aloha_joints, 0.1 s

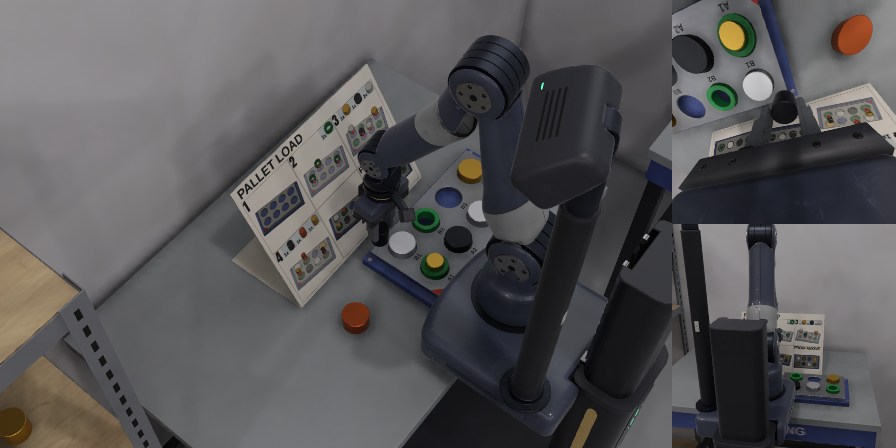R joints -7 22 120 1 37 8, 349 39 128, 0 1 -100, 3 100 1, 35. Torso joints 595. Base. Camera -290 875 1616, 39 -43 -81, -77 -63 -4
[-0.124, 0.392, 2.102, 0.016, 0.645, 0.138, 0.32, 0.595, 0.000, 0.000, 0.000]

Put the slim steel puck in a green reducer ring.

[0.055, 0.378, 2.115, -0.004, 0.647, 0.011, 0.16, 0.595, 0.000, 0.000, 0.000]
